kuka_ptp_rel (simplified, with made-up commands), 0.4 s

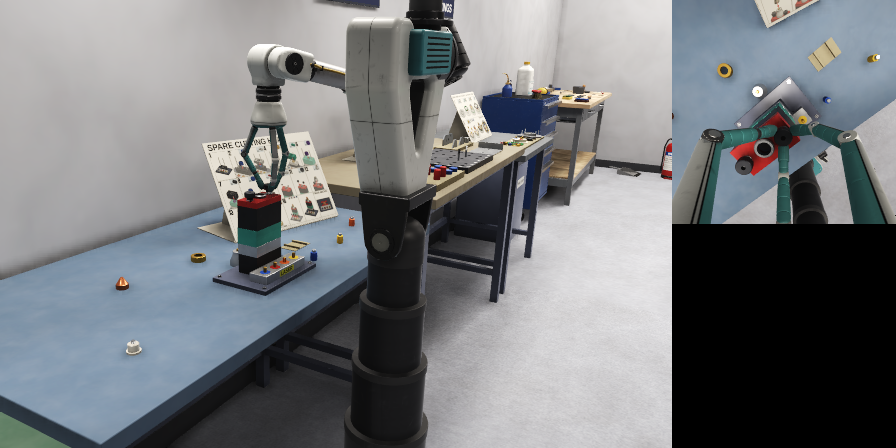R joints 62 60 -62 134 81 -102 -129, 436 -230 215, 0 0 -100, -94 -34 0, 18, tips 0 -16 199, 13 7 199, -14 7 199. Torso joints 423. Base. Camera -382 926 548, 46 -84 -29, -87 -49 3

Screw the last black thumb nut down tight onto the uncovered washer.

PTP_REL {A1 -0.48, A2 -0.32, A3 0.32, A4 -0.23, A5 -0.28, A6 -0.16, A7 10.89}
GRIP(3.6)
